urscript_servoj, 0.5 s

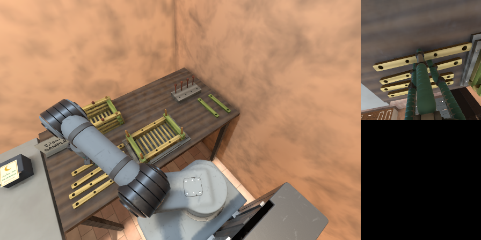R joints -59 41 67 83 -9 36 -22, 547 264 16, 0 0 -100, 51 -86 0, 35. Torso joints 856. Base. Camera -1 125 861, 48 -35 -80, -59 -80 0
servoj([-1.0246, 0.7162, 1.1652, 1.4431, -0.1546, 0.6200, -0.3872])
rq_move(185)
set_torso([0.856])
set_base([0.000, 0.000, 0.0000])

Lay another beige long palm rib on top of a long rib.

servoj([-1.0185, 0.7088, 1.0036, 1.5128, -0.1842, 0.7278, -0.4143])
rq_move(255)
